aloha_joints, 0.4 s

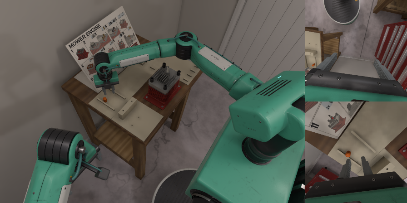R joints 87 19 -95 70 -90 84 90, 705 -85 81, -1 0 -100, -64 -77 1, 31. L joints 110 65 -80 124 -66 108 -116, 420 299 329, 0 0 -100, 0 100 0, 110. Torso joints 645. Base. Camera 181 337 971, 29 -47 -83, -82 -58 4
[1.924, 1.131, -1.394, 2.167, -1.154, 1.885, -2.025, 1.00, 1.526, 0.326, -1.652, 1.214, -1.572, 1.470, 1.578, 0.28, 0.645, 0.000, 0.000, 0.000]

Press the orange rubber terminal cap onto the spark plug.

[1.925, 1.131, -1.394, 2.168, -1.153, 1.885, -2.024, 1.00, 1.488, 0.236, -1.660, 1.076, -1.589, 1.434, 1.527, 0.28, 0.645, 0.000, 0.000, 0.000]
